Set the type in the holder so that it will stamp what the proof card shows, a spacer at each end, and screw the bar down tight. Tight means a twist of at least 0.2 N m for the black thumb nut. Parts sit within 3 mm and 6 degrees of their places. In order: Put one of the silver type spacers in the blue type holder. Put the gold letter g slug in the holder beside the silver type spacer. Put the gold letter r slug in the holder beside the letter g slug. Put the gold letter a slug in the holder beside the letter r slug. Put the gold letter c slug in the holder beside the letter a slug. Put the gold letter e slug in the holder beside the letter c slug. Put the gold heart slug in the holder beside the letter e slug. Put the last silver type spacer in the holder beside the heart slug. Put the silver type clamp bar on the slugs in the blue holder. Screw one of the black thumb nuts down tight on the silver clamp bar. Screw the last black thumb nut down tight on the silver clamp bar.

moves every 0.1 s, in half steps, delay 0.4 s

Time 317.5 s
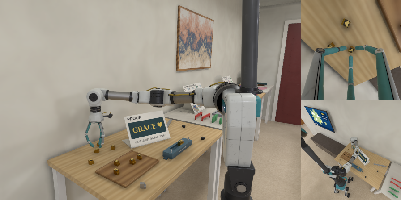C513 R424628515500600500477500403035t500476699i521512699m479512699e513560527

R500506497
R500516497
R499526498500498500500
R499528498
R500520497
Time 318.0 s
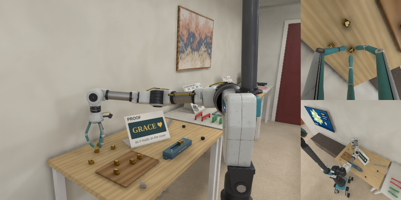C513 R424628516500600500477500403035t500476699i521512699m479512699e513560527

R502510499501498502500
hold
Rt500502500i498499500m503499500
R502496496t500508500i493496500m507496500
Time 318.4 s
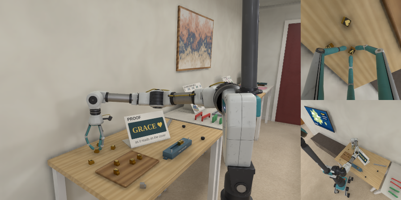C513 R424632516500600500478500402035t500476699i521512699m479512699e513561526

R502496496t500501500i498499500m502499500
Rt500505499i492496498m507496498
Rt500504500i497498500m503498500
Rt500504500i497498500m503498500
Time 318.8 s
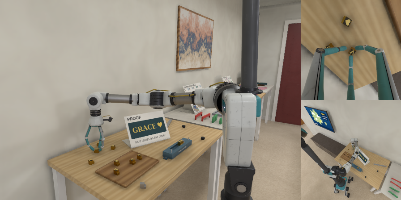C513 R424633516500600500479500402032t500478699i519511699m481511699e513562527

Rt500503501i502502501m499502501
Rt500501499i496498498m504498498
Rt500505498i491496497m509496497
Ri491495497
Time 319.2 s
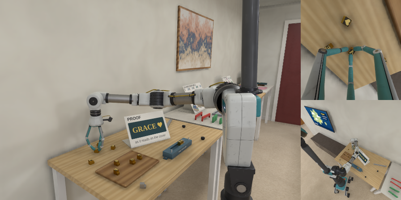C513 R424633516500600500479500402020t500485699i515508699m485508699e513562527

Ri491496498m509496498
hold
hold
hold
R503462498500496500500i491498497
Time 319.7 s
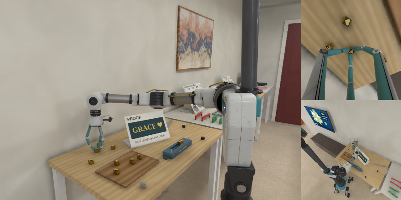C513 R424633516500600500479500402016t500488698i514506699m486506699e513562527

R512430499501488502500
R537408500503474508500
R568410501506460515500m509498497
R600428503511446522500
R621452505516434525500
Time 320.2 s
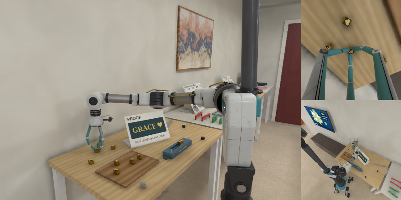C513 R424632516500600500479500402015t500488698i514506699m486506699e513562527

R638472504520426527500
R650486503526414525500
R658494504533404520500
R662498503537396510500
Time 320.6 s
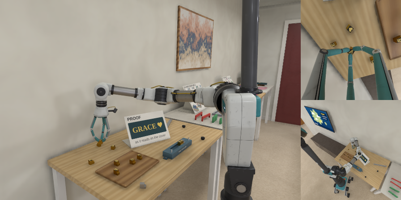C513 R432618516492600503499503400015t500488698i514506699m486506699e523558540

R661500505539392498500
R656500505540390487500
R654500505540390480500
R652500506536390475500
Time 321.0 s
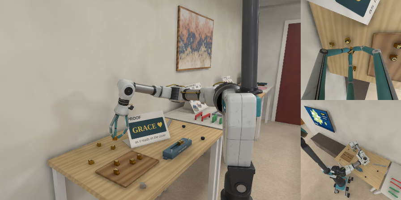C513 R454614518473596509542521412015t500488698i514506699m486506699e547559559

R650498507533392470500
R652496509524392465500
R650496510516394458500m510498497
R648496511504398455500
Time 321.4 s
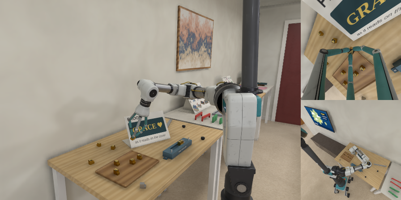C513 R480615520468594513585534460015t500488698i514506699m486506699e569556568

R648498511496406455500
R646500511491416462500
R634506509491428472500
R612516506494446485500
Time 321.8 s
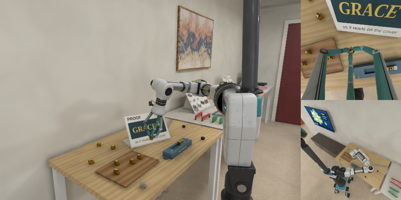C513 R506615522478597511595519524015t500488698i514506699m486506699e588552571

R582524503497462492500
R547518500
R519510498499490498500
hold
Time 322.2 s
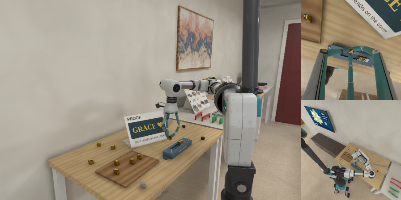C513 R532616523497600502574501568015t500488698i514506699m486506699e607547570

hold
Ri490498497
hold
R502504499500502497500
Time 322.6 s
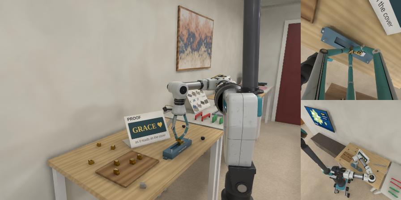C513 R542619524500600501561500579015t500488698i514506699m486506699e618544568

R502514499
R500522500499502496500
R500526500499500496500
R500522500
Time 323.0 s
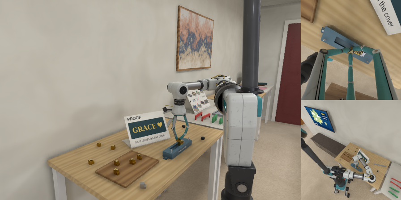C513 R542619524500600500561500579015t500488698i514506699m486506699e619544568

R502516499
R500510497
R500506497
R500508497
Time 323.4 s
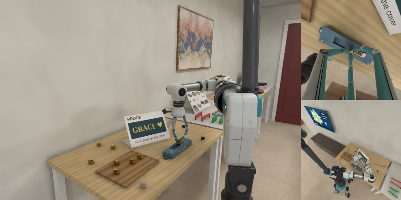C513 R542623524502600500562499579015t500488698i514506699m486506699e617544569

R500514497
R504514499
R505508504t500501500
R505502504
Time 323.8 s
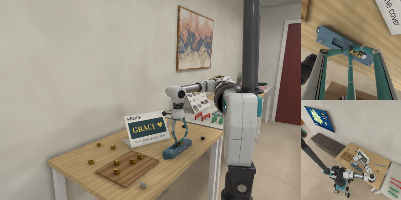C513 R542625524503600500561499579015t500488698i514506699m486506699e616545569

hold
hold
R502496499i491498498m509498497
Rt500501500i496499499m504499499
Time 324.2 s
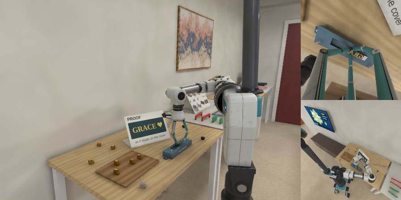C513 R543628525503600500561499579015t500488698i514506699m486506699e617545569

R503494498t500499500i500501500m500501500
R503492498i501501500m499501500
R502490499t500498500i501501500m499501500
R500486497t500498500i502501500m498501500
R500478497t500496500i503502500m497502500
R500472497t500493501i505504500m495504500
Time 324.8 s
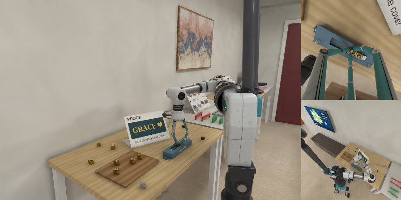C513 R543628525503600500561499579017t500487699i515506699m486506699e617544568

R502476496t500493501i503504500m496504500
Ri502503500
R500492497t500498500
Rt500499500
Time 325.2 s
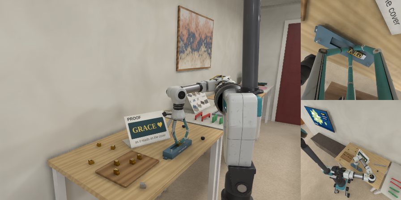C513 R543626525503600500561499579023t500484698i517507699m483507700e618544568

Rt500499500
hold
hold
hold
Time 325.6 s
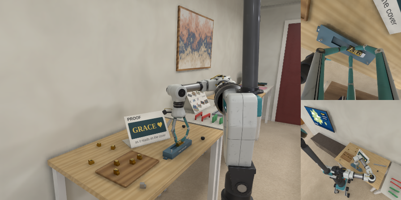C513 R543623525503600500561499579034t500477699i521511700m479511700e618544568

R499498496
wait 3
R480474490500494500500
R456452481501486502500
R416446465504476509500
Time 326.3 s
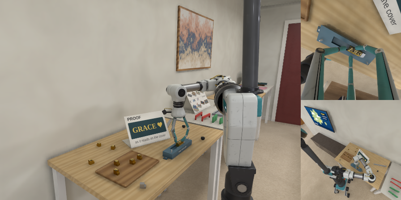C513 R543623525503600500561499579035t500476699i521511700m479511700e618544568

R387458452509468516500e372528516
R368476444516460525500e360526510
R362488439521454534500e368520501
R360496437522448536500e378520494
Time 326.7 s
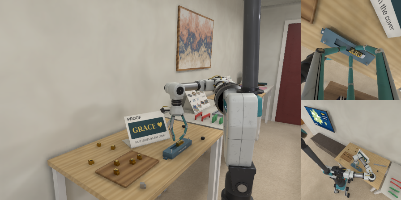C513 R538619524502600500558499582035t500476699i521512700m479511700e614545569

R359498438518444534500
R356498441516442525500
R354498442515442516500
R354498445514440509500
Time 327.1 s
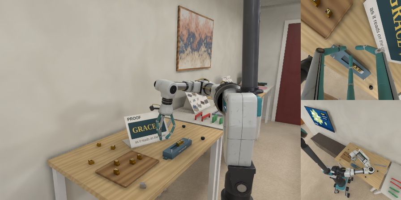C513 R515615515487599508538498593035t500476699i521512700m479511700e591550571

R354498445514440505500
R351498444513440500500e387504452
R351496444511442494500
R348496444509442486500
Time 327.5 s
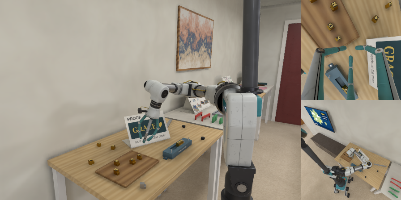C513 R490615506471595510505492600035t500476699i521512700m479511700e569554568

R348496444506444478500
R349498445506448471500
R353502447503452468500
R363514450502458469500
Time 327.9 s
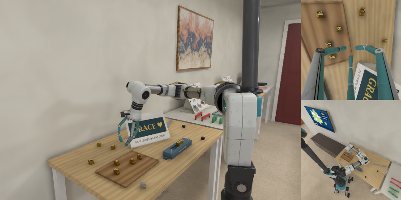C513 R464615497471595506471485595035t500476699i521512700m479511700e548555559

R372530453501464472500
R400550463500470480500
R434566475500478487500
R466560488501486494500
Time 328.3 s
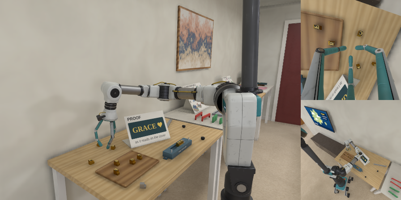C513 R440616488487599501442491581035t500476699i521512700m479511700e524554542

R488538497
hold
hold
R503498498
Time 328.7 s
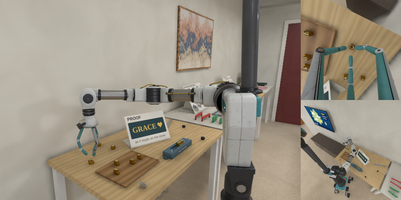C513 R424624482500600500429500570035t500476699i521512700m479511700e507554518

hold
R503500498
R504510495
R505520494500502500500
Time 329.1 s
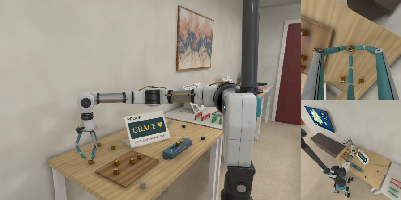C513 R423628482501600500428500569035t500476699i521512700m479511700e506556515

R505528494500504500500
R506526495
R506518495500504500500
hold
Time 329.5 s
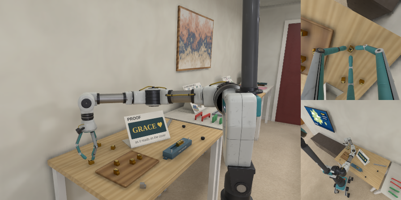C513 R423629482500600500428500569035t500476699i521512700m479511700e506556516

hold
Rt500503500i497499500m503499500
R502498499t500509500i492496500m508496500
Rt500502499i497499499m503499499
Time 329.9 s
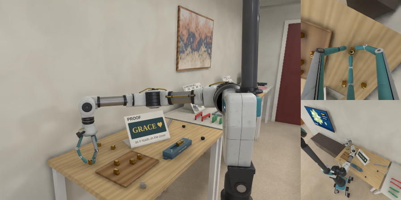C513 R424633481501600500429500571035t500476699i521512700m479511700e507558516

Rt500506498i492495497m508495497
Rt500504500i497498500m504498500
Rt500502501i502501501m498501501
Rt500502501
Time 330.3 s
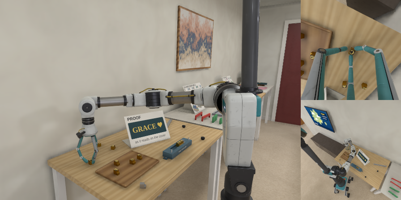C513 R424633481501600500429500571023t500482699i516509700m484509700e507559516

Rt500501500i496499499m504499499
Rt500506498i489494497m511494497
hold
hold
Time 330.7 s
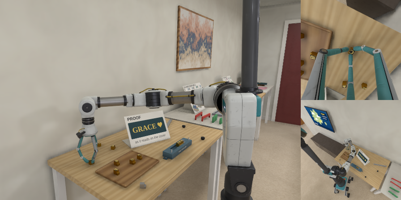C513 R424633481500600500429500571021t500485699i516508699m484508700e507559516

Rm509497497
hold
Ri491497497
hold
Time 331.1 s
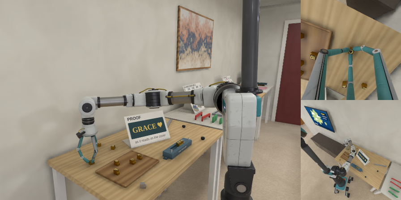C513 R424633482500600500429500571016t500488698i514506699m486506699e507559516

hold
R503462498501502502500
R510426500501506504500m510497497
R540404510500514510500
R577406522500524517500
R611430535499532526500
R633454541498538534500
R647476543496544535500
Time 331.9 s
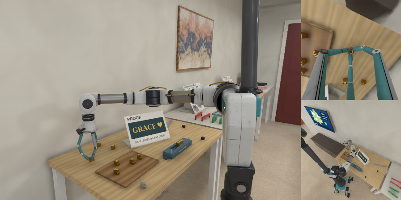C513 R425627482499600500431499572016t500488698i514506699m486506699e507556517

R655490544494550535500
R658498544492554529500i490497497
R658500544490558520500
R656498545488558511500
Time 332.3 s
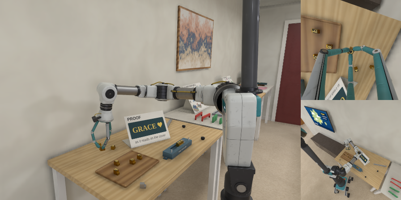C513 R441616488483598502446489584016t500488698i514506699m486506699e520553538

R652498546487560502500
R652498549486560498500
R650498547487562492500
R650498547486560485500
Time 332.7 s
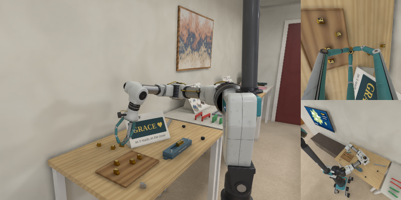C513 R466615496467594505477486596015t500488698i514506699m486506699e544555558

R649496549483560478500
R646496551482556469500
R644496552480554463500
R640500550481548464500
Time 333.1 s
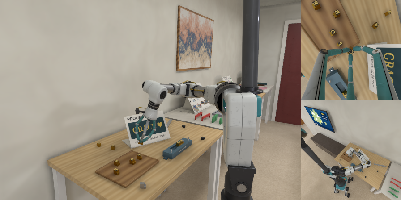C513 R492615505470595509512494599015t500488698i514507699m486506699e565554567

R639506549486542471500
R620520540491534482500i490498497
R594536529494526489500m510498497
R559538516
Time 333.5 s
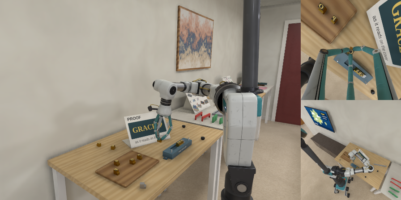C513 R517615513488599505543500591015t500488698i514507699m486506699e585552571

Ri490497497
R511508502
hold
hold
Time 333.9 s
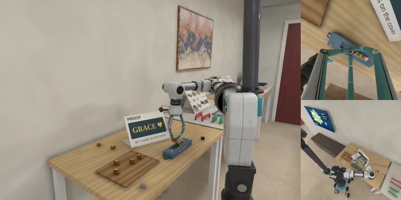C513 R537619520499600500559500581015t500488698i514507699m486506699e608547570

R500498497500502500500
hold
hold
R500510497500500497500t500502500
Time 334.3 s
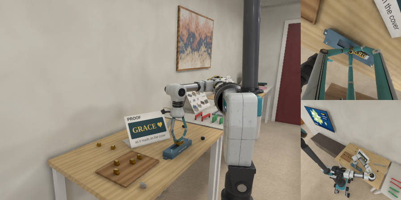C513 R540622521500600500560500580015t500488698i514507699m486507699e613546569

R500520497
R500522497500498497500
R500514497
R500508497
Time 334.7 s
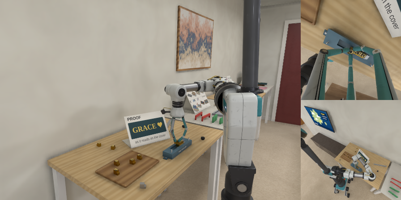C513 R539622521500600500561500579015t500488698i514507699m486507699e613546569

R500506497
R500510497
R502514499
R504510502
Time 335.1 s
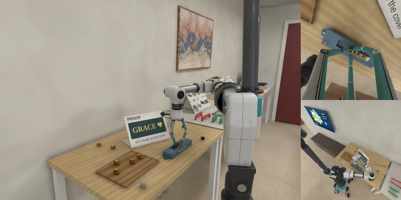C513 R540625521502600500560499580016t500488699i514507699m486507699e611547570

R506506505
hold
hold
hold
